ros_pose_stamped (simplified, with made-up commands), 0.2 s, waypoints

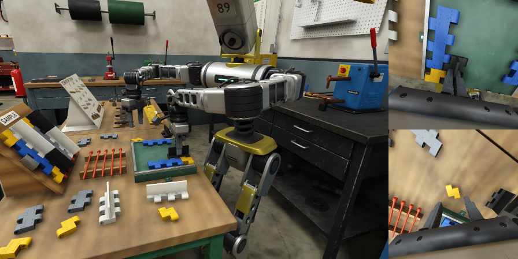R 331 -340 96, 0 0 -100, -95 -31 0, 51. L 318 -36 60, 0 0 -100, -41 -91 0, 4. Base. Camera 773 540 412, -64 -69 -34, -74 67 2
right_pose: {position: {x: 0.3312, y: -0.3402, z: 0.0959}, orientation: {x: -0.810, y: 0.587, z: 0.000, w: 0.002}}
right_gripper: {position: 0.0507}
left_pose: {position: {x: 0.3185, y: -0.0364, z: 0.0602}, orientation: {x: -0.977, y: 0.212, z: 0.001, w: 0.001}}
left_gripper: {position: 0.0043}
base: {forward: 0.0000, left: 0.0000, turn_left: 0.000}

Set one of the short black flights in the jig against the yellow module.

right_pose: {position: {x: 0.3323, y: -0.3401, z: 0.0967}, orientation: {x: -0.810, y: 0.587, z: 0.000, w: 0.002}}
left_pose: {position: {x: 0.3177, y: -0.0358, z: 0.0617}, orientation: {x: -0.977, y: 0.212, z: 0.001, w: 0.001}}
left_gripper: {position: 0.0000}
base: {forward: -0.0005, left: 0.0000, turn_left: 0.000}
